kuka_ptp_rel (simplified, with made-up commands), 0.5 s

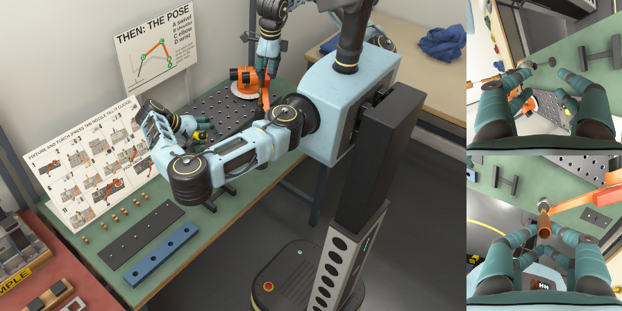R joints 118 15 -80 110 -60 96 -15, 293 22 1271, 1 -1 -100, 40 -92 1, 14, tips 18 -15 130, 19 15 130, -19 5 126, -19 -5 127. L joints 91 86 -98 112 136 -84 -91, 334 250 1130, -31 -67 -67, 23 63 -74, 38, tips 18 27 131, 19 -27 131, -19 -27 131, -19 27 131. Torso joints 829. Base. Camera -360 886 1987, 48 -52 -70, -74 -68 -1

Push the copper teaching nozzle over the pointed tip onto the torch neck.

R: PTP_REL {A1 -1.94, A2 0.37, A3 -3.87, A4 3.75, A5 -3.41, A6 -4.38, A7 1.26}
R: GRIP(0.1)
L: PTP_REL {A1 -0.04, A2 0.04, A3 -0.03, A4 0.03, A5 -0.03, A6 0.04, A7 -0.06}
L: GRIP(38.5)
